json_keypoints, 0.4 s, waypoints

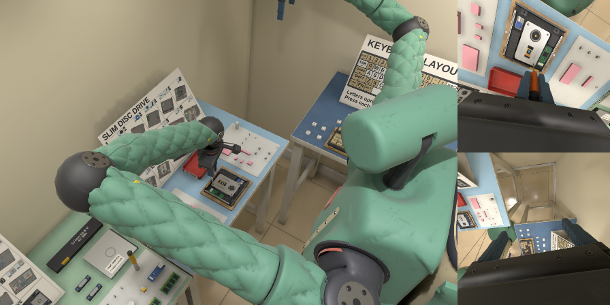R 543 -718 1226, 0 0 -100, 0 -100 0, 110. L 563 -145 906, -1 0 -100, -8 100 0, 15. Camera 174 535 1978, 27 -57 -78, -90 -44 0
{"right": {"points": [543.3, -718.2, 1345.5, 543.2, -653.1, 1225.6, 543.1, -783.1, 1225.4]}, "left": {"points": [563.4, -145.5, 1025.5, 561.4, -127.6, 905.6, 564.3, -162.9, 905.5]}}

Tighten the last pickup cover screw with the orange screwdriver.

{"right": {"points": [543.2, -718.2, 1345.6, 543.1, -653.1, 1225.6, 542.9, -783.1, 1225.5]}, "left": {"points": [563.4, -146.4, 1020.9, 561.6, -131.8, 900.9, 564.0, -160.5, 900.8]}}
